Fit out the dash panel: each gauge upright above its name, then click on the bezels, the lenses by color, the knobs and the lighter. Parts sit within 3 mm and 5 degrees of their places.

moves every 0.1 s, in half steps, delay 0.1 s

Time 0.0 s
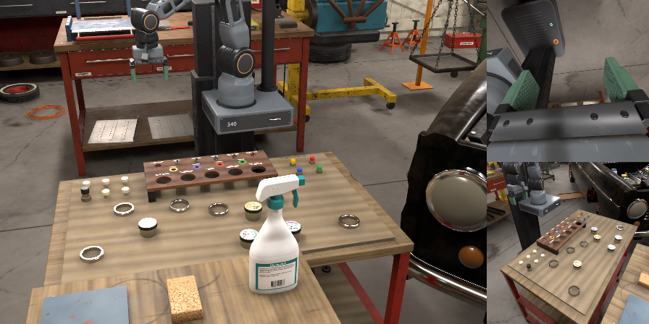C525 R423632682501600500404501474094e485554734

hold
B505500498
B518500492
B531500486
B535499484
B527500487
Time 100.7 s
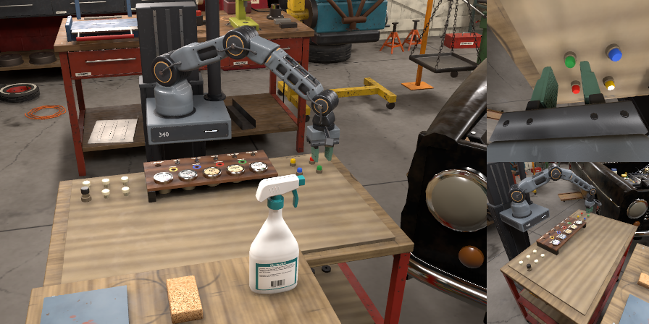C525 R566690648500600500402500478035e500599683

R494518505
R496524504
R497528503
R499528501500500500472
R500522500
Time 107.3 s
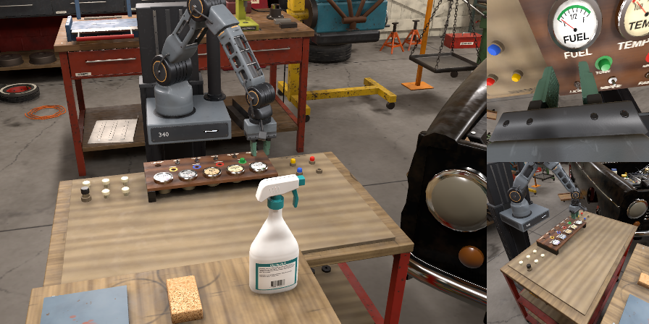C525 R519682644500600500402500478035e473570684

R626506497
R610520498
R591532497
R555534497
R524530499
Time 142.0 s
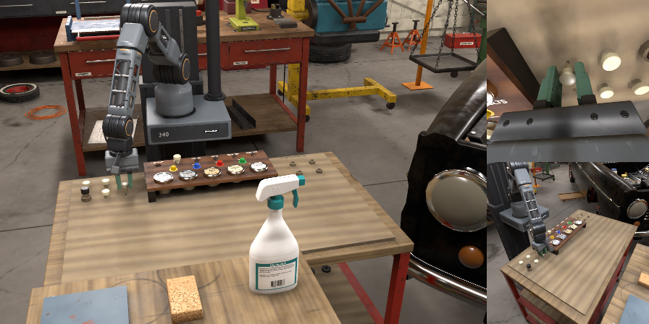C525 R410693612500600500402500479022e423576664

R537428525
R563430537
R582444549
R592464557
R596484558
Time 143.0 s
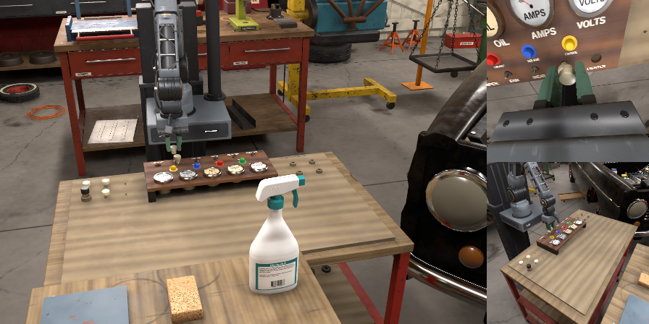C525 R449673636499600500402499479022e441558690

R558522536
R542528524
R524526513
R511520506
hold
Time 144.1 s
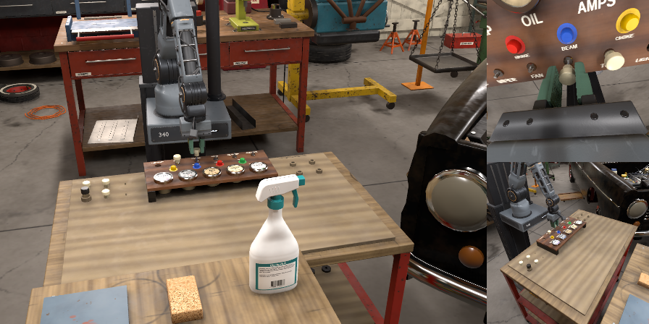C525 R463681645500600500402500479022e448559689

R500510500
R500510500
R500510500
R500512500
R500512500
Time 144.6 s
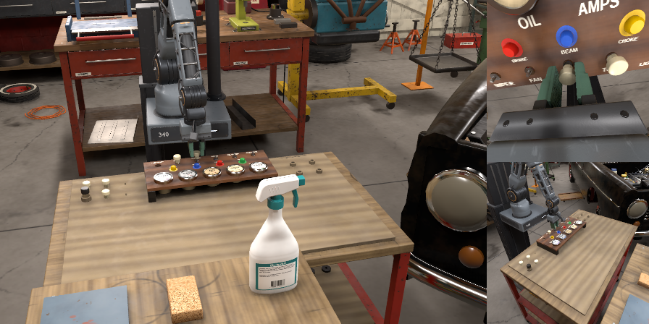C525 R463683645500600500402500479022e448560687

R500510500
R500510500
hold
hold
R500506500500500500514
R500504500500500500509
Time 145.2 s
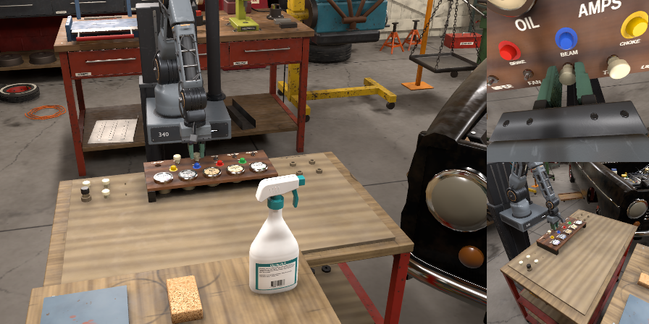C525 R463685645500600500402500479022e449561685

hold
R500502500
hold
hold
R500492500
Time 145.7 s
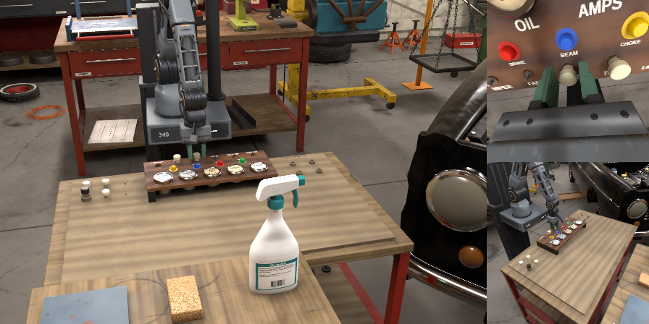C525 R463685645500600500402500479031e449561685

R500484500
R500476500
R494472500500500500511
R471476492
R441484484
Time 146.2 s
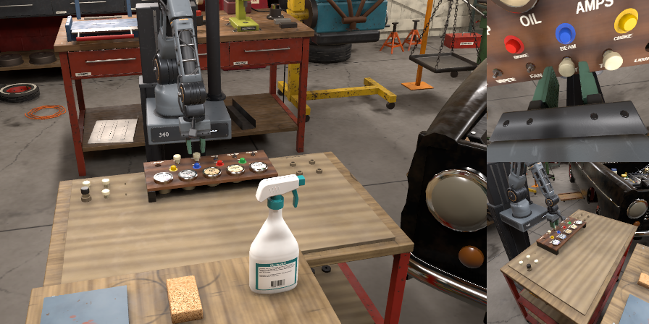C525 R462680645500600499402500479031e447559689

R413490477
R398494473
R392498473
R391500471500500503500
R389500472
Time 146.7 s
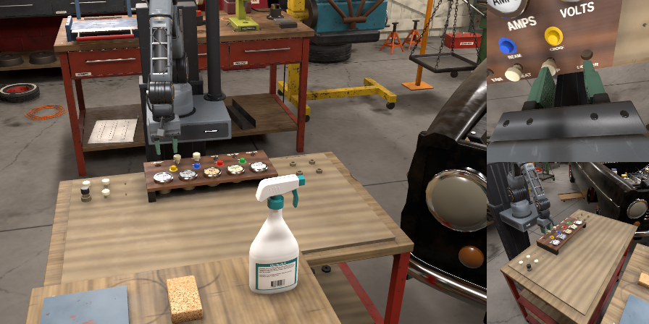C525 R437678638501600500402501479042e438558689

R388500471
R388502471
R389506470500498503500
R393516471
R399528474
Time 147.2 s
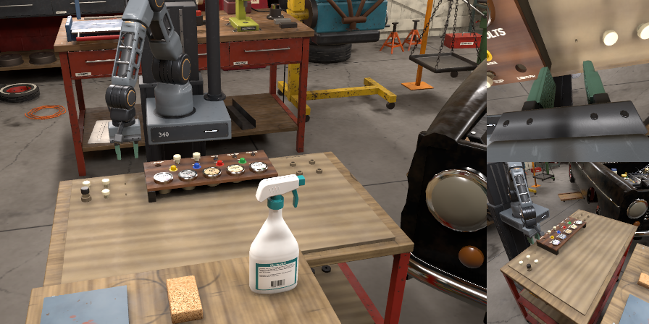C525 R407679630501600500402501478042e426562683

R421542481
R448548486
R472542491
R487530495
R499516499
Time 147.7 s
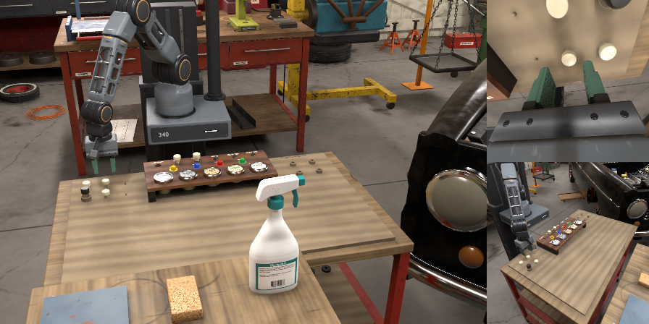C525 R392689626500600500402500478042e415571673

hold
R500500500
hold
R500502500
R501510499
R500520497
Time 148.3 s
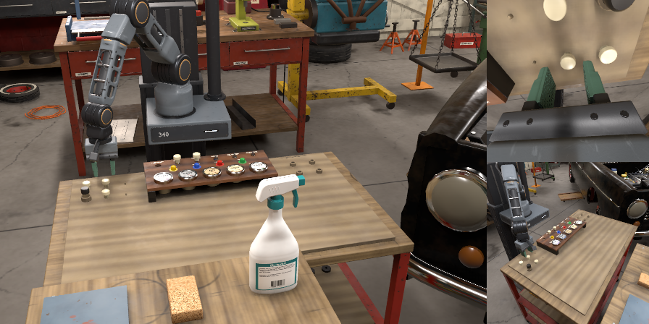C525 R392691626500600499402500478042e414572672

R499528499
R499530499500500500468
R500526500
R500520500
R500512500
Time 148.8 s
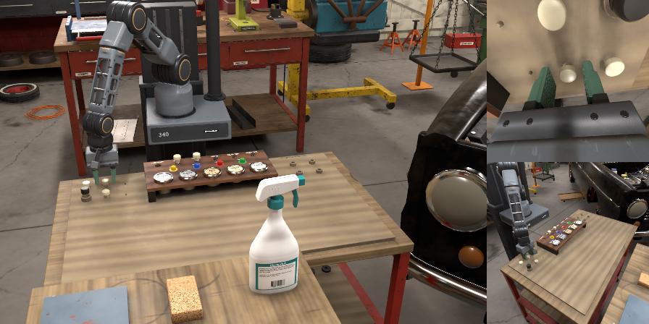C525 R392698625500600500402500478036e412576668

hold
hold
hold
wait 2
R500490500
R500480500
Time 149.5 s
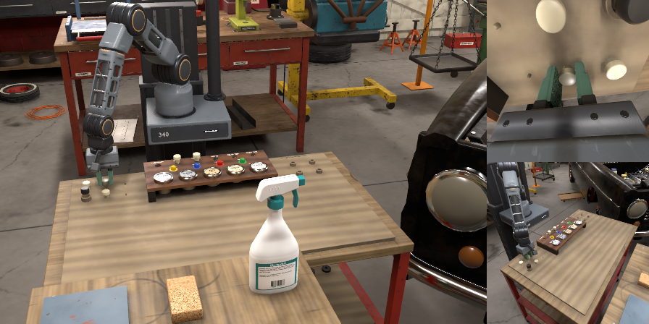C525 R392699625500600500402500478022e412577667

R500472500
R501466501
R508450503
R520434506
R546426511
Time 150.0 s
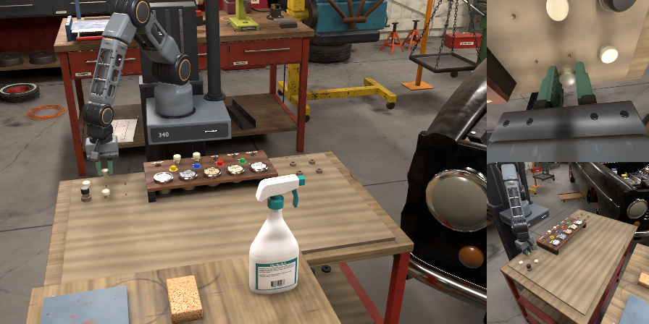C525 R393688626500600499402500478022e415572672

R573430519
R594448524501500499500
R605468527
R611484528
R615494529
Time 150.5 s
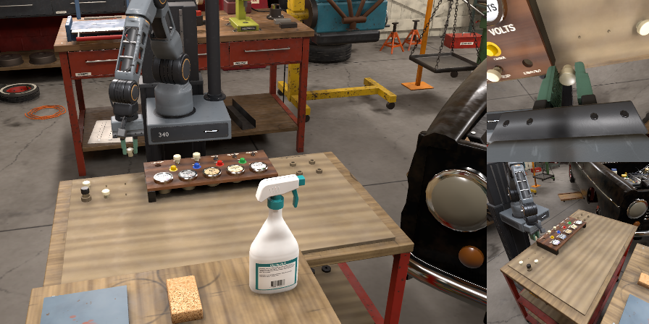C525 R415674632500600500402500478022e428560686

R615500529
R614500528
R615500529
R615502529
R614504528
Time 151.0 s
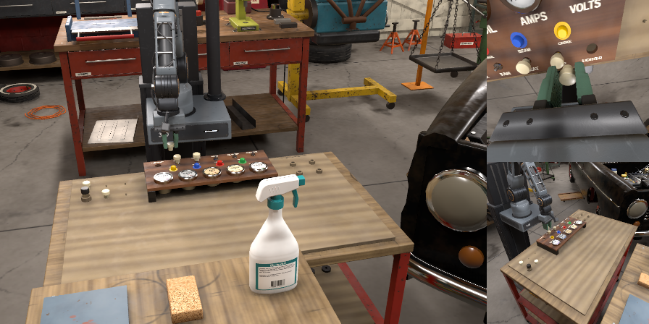C525 R446673640499600500402499478022e439557693

R612506526
R604510526500500497500
R590516523
R569524518
R552528512
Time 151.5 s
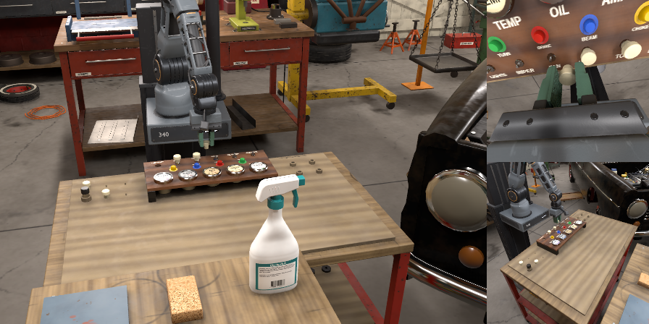C525 R473675647499600500402499478022e449557694

R531524507
R513520502
R503512500
hold
hold
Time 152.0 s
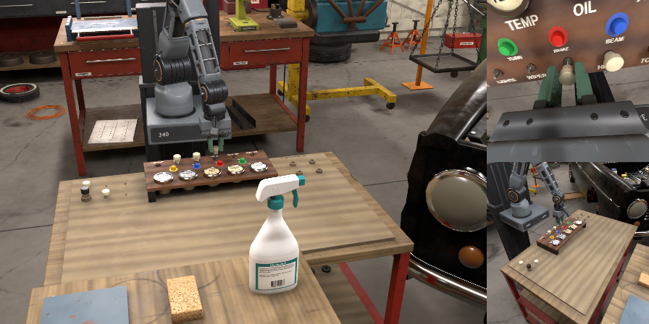C525 R479681649500600500402500478022e454560690

hold
R500502500
R500506503
R498508504
R499510501
R500512500
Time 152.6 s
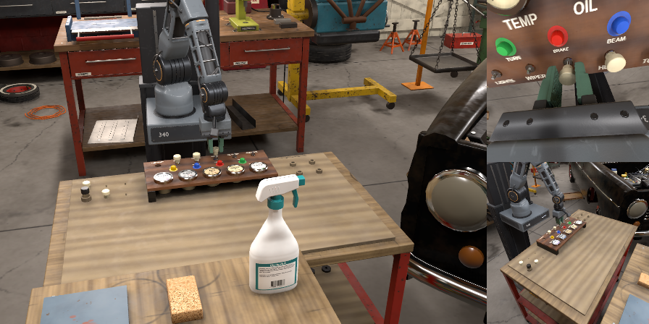C525 R479682649500600500402500478022e455560689

R500510500
R500510500
R500510500
R500510500
R500510500
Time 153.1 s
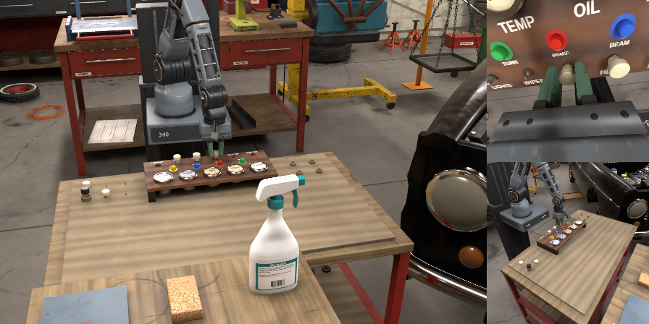C525 R479685649500600500402500478022e456561687

R500510500
hold
hold
R500506500500500500515
R500502500500500500509
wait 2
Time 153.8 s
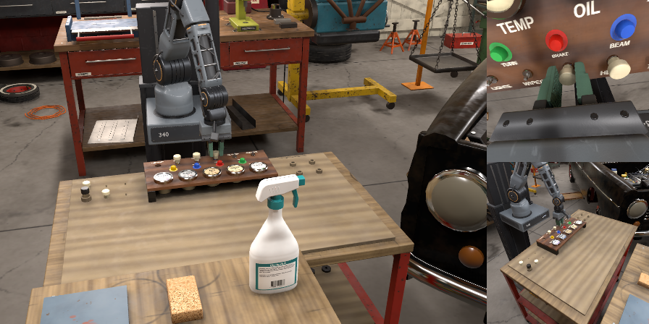C525 R479685649500600500402500478022e456562687

hold
R500498500
R500490500
R500484500
R500476500
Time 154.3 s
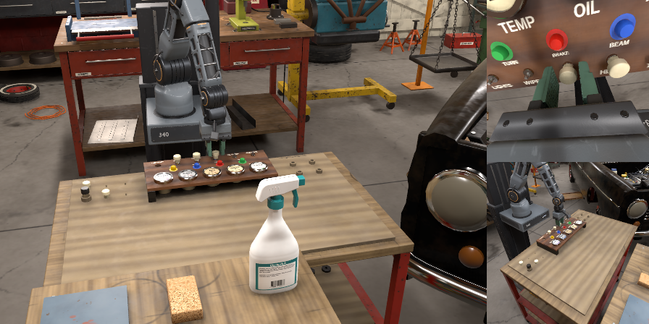C525 R479684649500600500402500478031e456561687

R494472497500500500511
R469476485
R441484473
R416492461
R401496453
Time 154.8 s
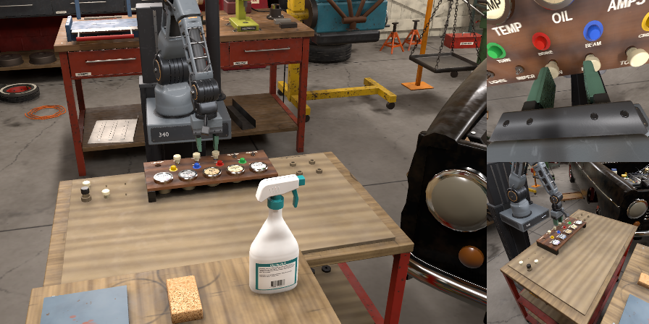C525 R470678645500600500402500478042e451559690

R394498449
R391498449
R391500449
R391500449
R391500449
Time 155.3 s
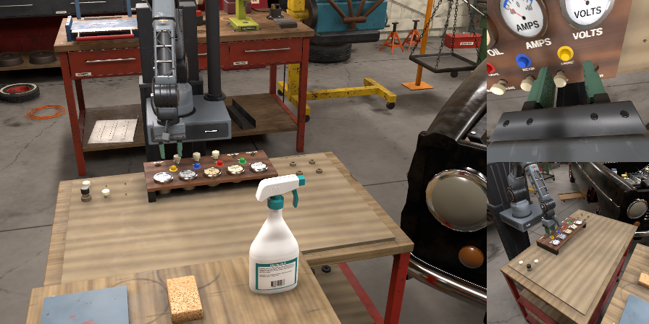C525 R442678631501600500402501478042e440560684

R391500449500500503500
R391502449
R394506449
R395514450
R400524452
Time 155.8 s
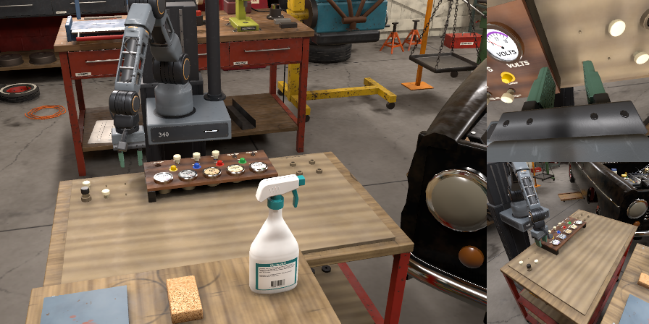C525 R413679616501600500402501478042e428566675

R419540461
R444550473
R469544485
R487530493
R497516497
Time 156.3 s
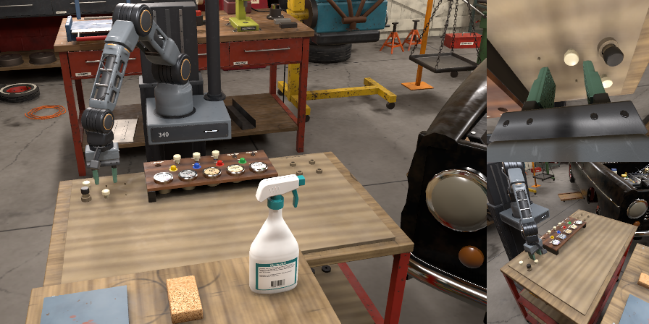C525 R397689609501600500402501478042e417577665

hold
hold
hold
R497510500
R494522500
R494530500
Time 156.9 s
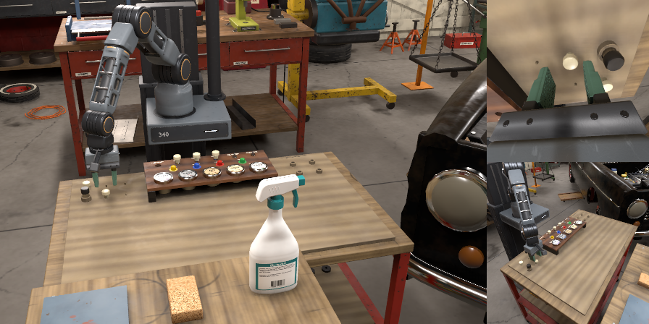C525 R396691609500600500402500478042e417579664

R497530500500500500468
R500526500
R500520500
R500510500
hold
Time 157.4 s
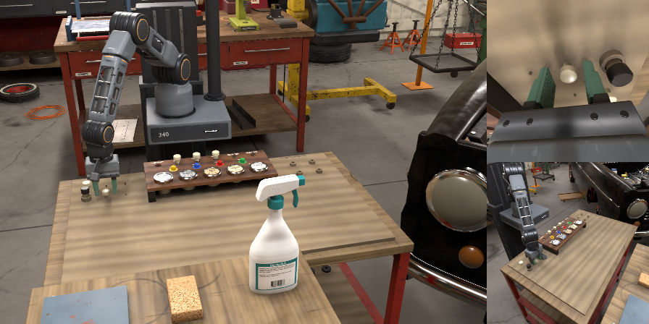C525 R396698609500600500402500478042e415583660

hold
hold
hold
hold
R500492500
R500482500
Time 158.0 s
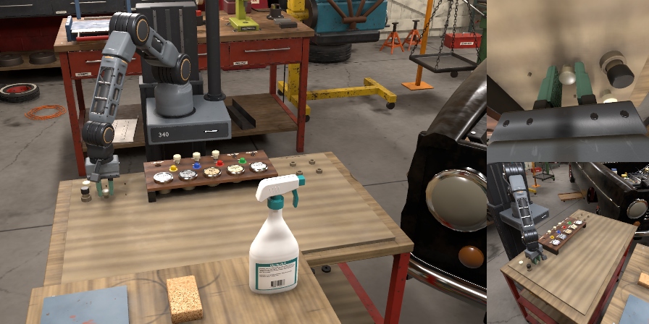C525 R396699609500600500402500478022e415583660

R500472500
R503464500
R508448503
R520432509
R545424521
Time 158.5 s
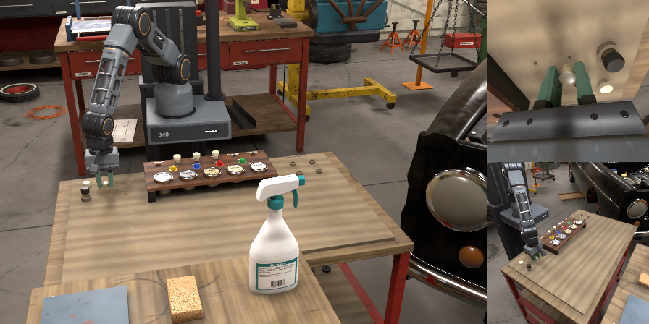C525 R396690609500600500402500478022e417578664

R571428532
R595446540
R605468544
R610486547
R612496549
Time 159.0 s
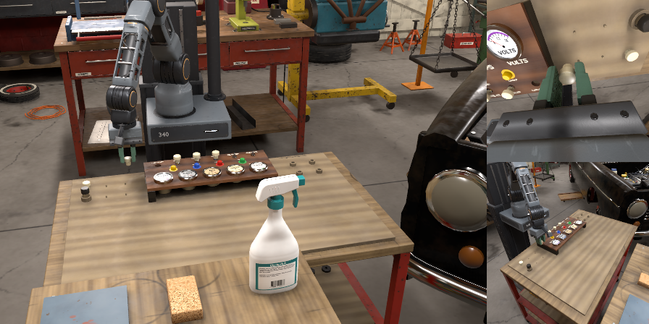C525 R416674618500600499402499478022e429564678

R613500547
R613500547
R613500547
R613502547
R613502547
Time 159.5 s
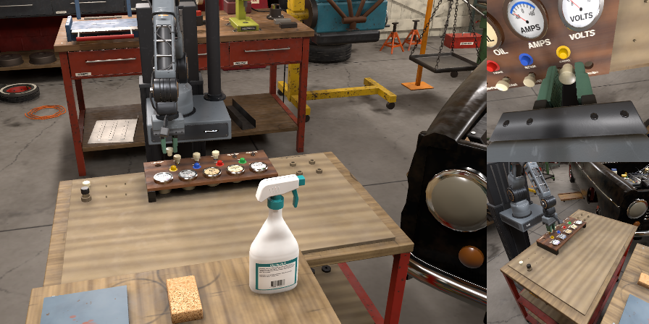C525 R447673631499600500402499478022e441559688

R613502547
R613502547
R612504546
R603510543
R591516538
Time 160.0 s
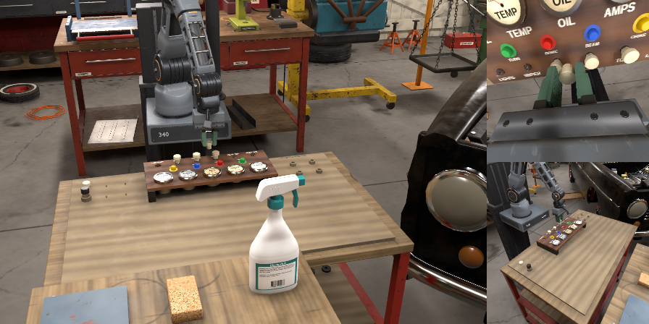C525 R477673644499600500402499478022e451558693

R573522531502500496500
R552526523
R529526511
R515522505
R507512502500500500500
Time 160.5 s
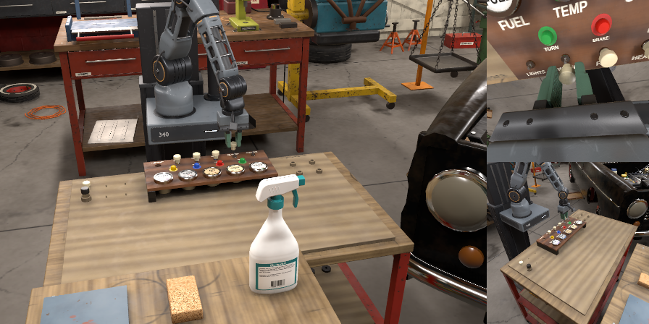C525 R494679652500600500402500478022e460561691

hold
hold
hold
R499502501
R497506503
R497510503
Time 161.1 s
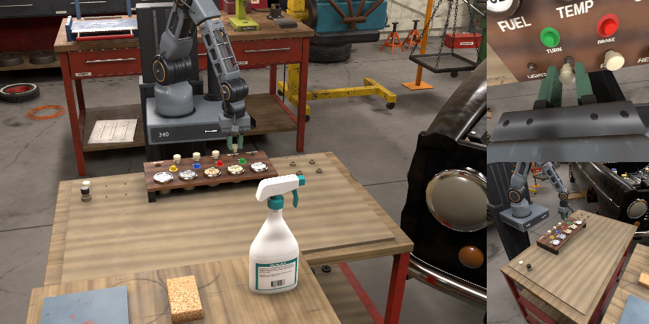C525 R494681653500600500402500478022e461561691

R499510501
R500510500
R500510500
R500510500
R500510500
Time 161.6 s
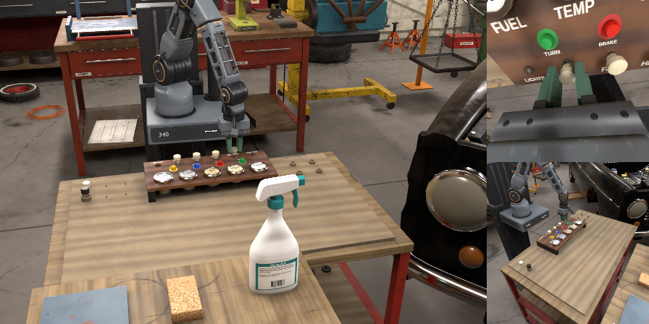C525 R494683653500600500402500478022e462563689

R500510500
R500510500
R499510499
hold
hold
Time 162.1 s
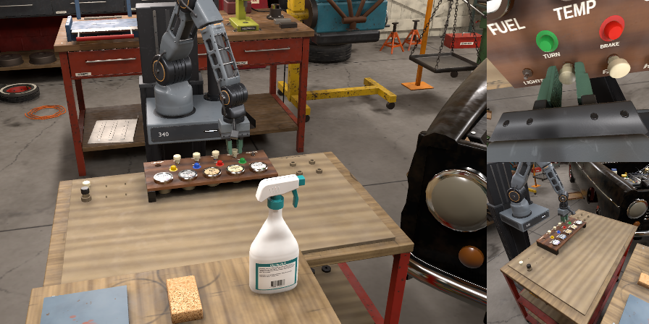C525 R494685653500600500402500478022e463563688

R500506500500500500514
R500502500500500500509
hold
hold
hold
R500498500
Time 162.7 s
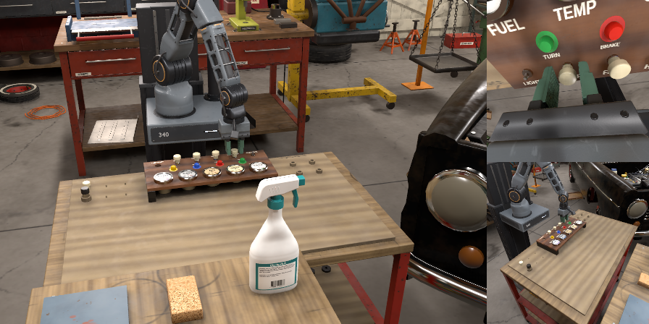C525 R494685653500600500402500478031e463563688

R500492500
R500484500
R500476500
R493472498500500500511
R465476492
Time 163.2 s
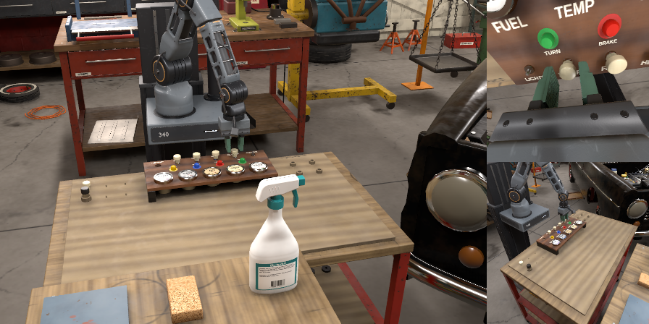C525 R494682653500600500402500478031e462562690

R435484484
R407490477
R389494472
R382498471
R382500471
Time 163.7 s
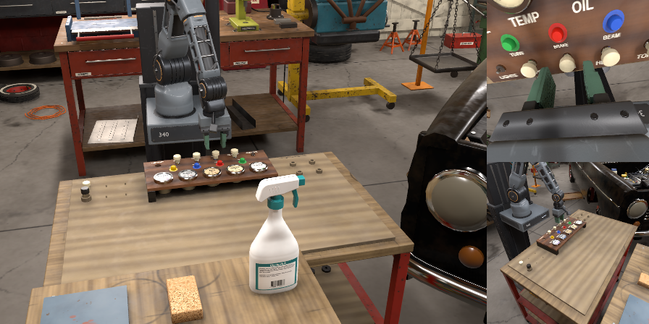C525 R475678648501600500402501478042e451558692

R382502471
R381500469
R381500469
R379500471500500503500
R379500471
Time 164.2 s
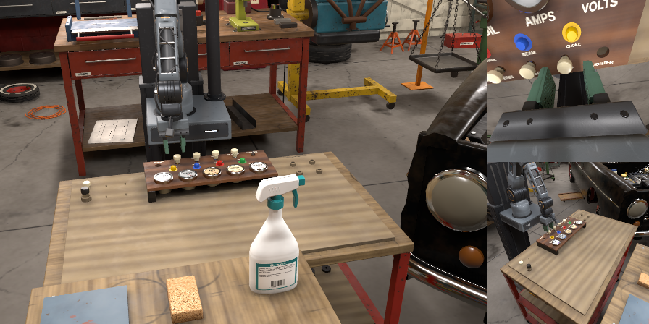C525 R443678639502600500402502478042e439558689

R381500469
R381500469
R381500469
R381502469500500503500
R382504471
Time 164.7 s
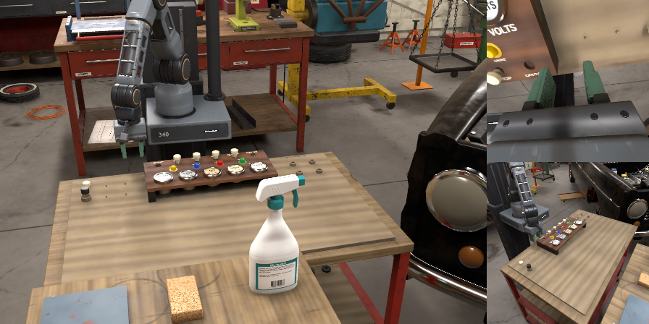C525 R411677631501600500402501479042e426562683

R382514471
R386524472
R409540476
R435550484
R465546489
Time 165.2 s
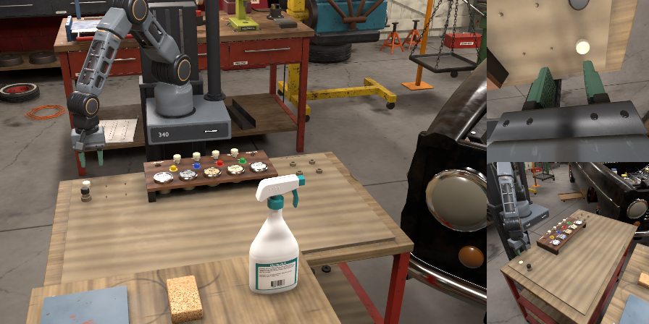C525 R382683623501600500402501479042e411571675

R486534494
R497518497
R500506500
hold
hold
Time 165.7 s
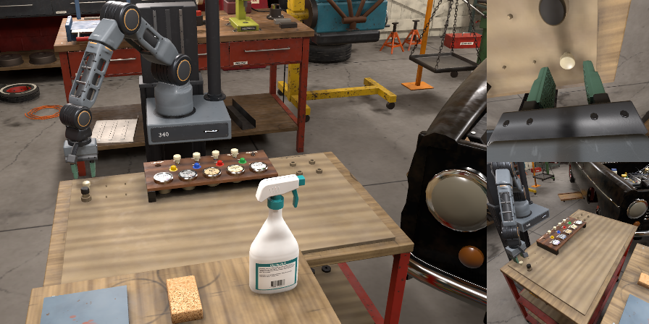C525 R377690622500600500402500479042e407577670

R500510500
R501522499
R501530499
R501530499500500500468
R500526500
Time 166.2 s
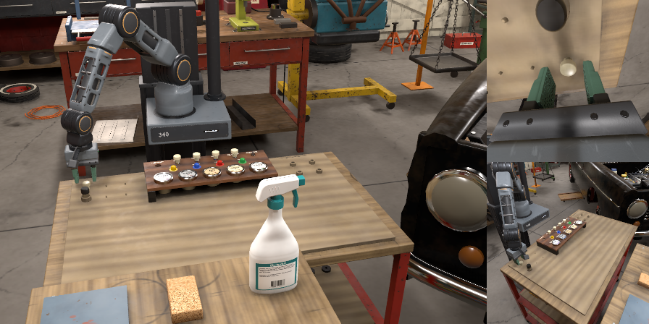C525 R377695622500600500402500479042e406579669

R500520500
R499510499
hold
hold
hold
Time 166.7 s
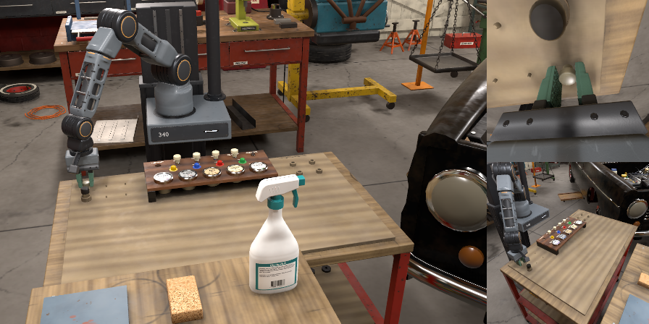C525 R377699622500600500402500479022e405581667

hold
hold
R500492500
R500482500
R501472501
R501464501
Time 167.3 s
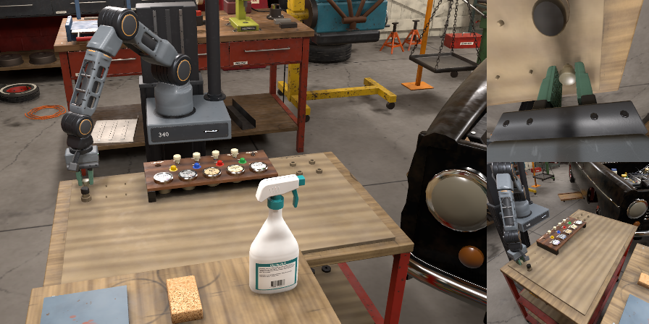C525 R377696622500600500402500479022e405580668

R508446503
R521430505
R552424512
R580430518
R601448526
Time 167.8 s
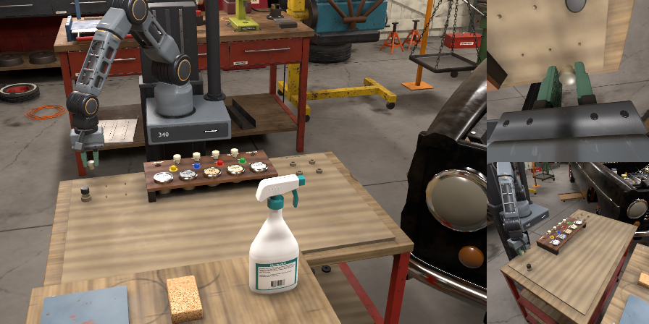C525 R385679624500600500402500479022e412570675

R612468529
R619486528
R619496528
R621500529
R621502529
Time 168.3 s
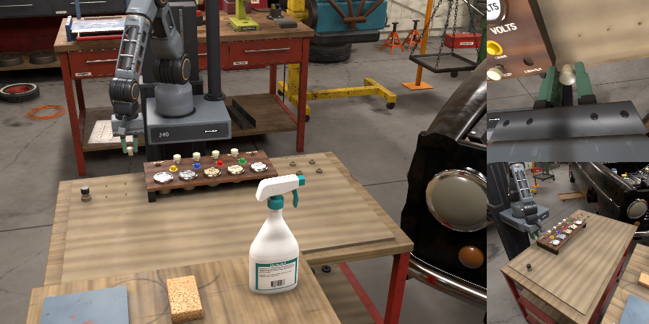C525 R416673632499600500402500479022e428560687

R621502529
R621502529
R621502529
R621502529
R622500528
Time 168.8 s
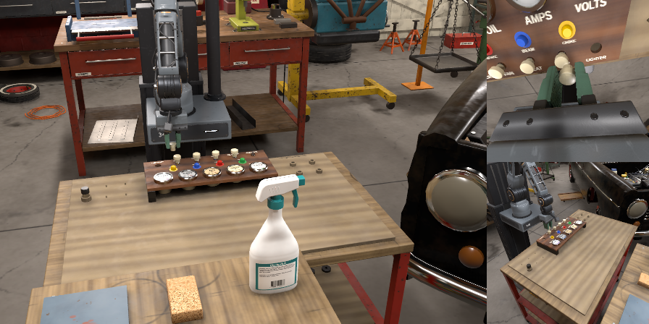C525 R448673640499600500402499479022e440557693

R622500528
R622502528
R621502529
R621502529
R619504528
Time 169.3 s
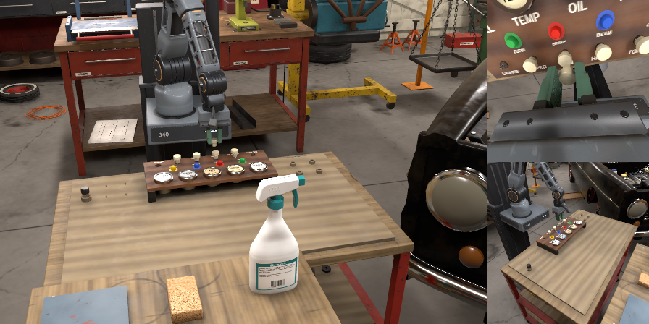C525 R481673649499600500402499479022e451557695

R612510526500500497500
R601514523
R577520518
R555526512
R534526507
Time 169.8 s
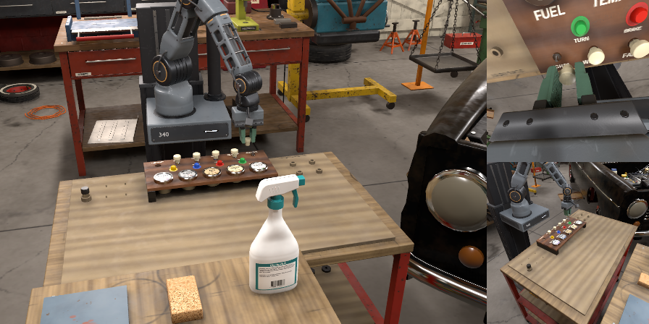C525 R506677655499600500402499479022e464561693

R517522503
R507514502
hold
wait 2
R500502500
R499506501
